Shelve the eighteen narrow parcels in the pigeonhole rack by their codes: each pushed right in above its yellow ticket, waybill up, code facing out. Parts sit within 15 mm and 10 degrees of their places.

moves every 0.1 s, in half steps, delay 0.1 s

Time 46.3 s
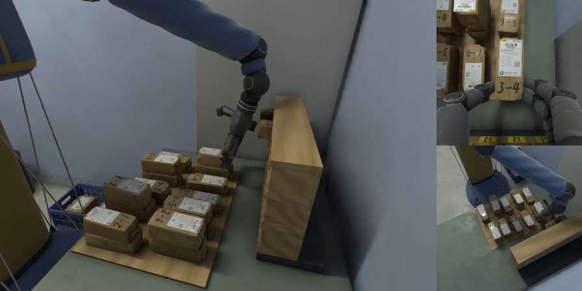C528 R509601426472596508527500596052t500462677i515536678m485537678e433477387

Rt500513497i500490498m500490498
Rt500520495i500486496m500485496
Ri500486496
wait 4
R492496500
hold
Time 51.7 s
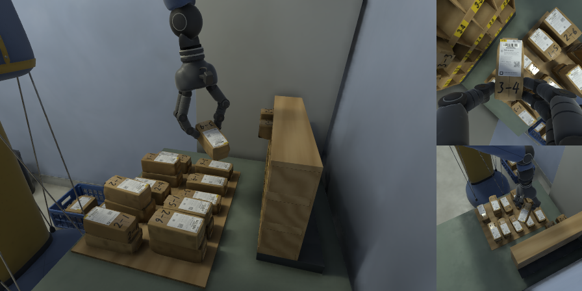C528 R491565401517599497412513454048t500463676i515534678m485535678e420420333

R514492487491462498500
R516492487491464498500
R518494488489462496500e499508496
R518492488489462496500e501520486
R518494486489464496500e500514490
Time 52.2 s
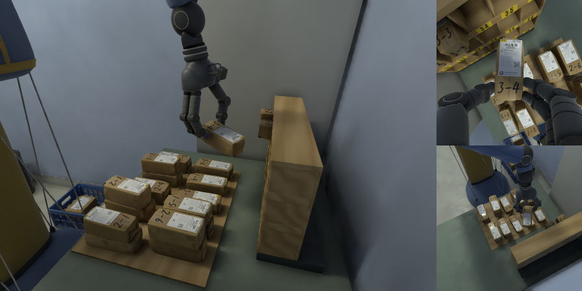C528 R496563397521598495434511426048t500463676i515534678m485535678e419420331

R518490486491464496500
R516492489491462496500e498508490
R518490486491462496500e498520480
R517494485489464496500e499516486
R518494486491464498500e499504496
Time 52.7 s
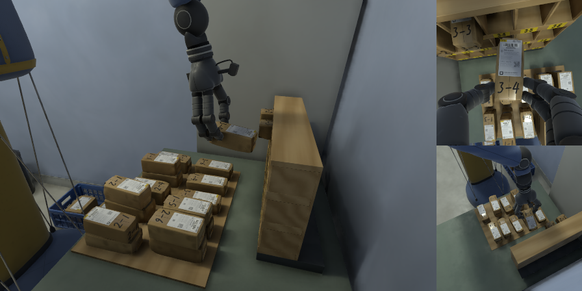C528 R501562394525597495459506409048t500463676i515534678m485535678e418422327

R517490491491466498500e498508490
R511492492493476497500e499520484
R505494495495484497500e501524484
hold
R500498502
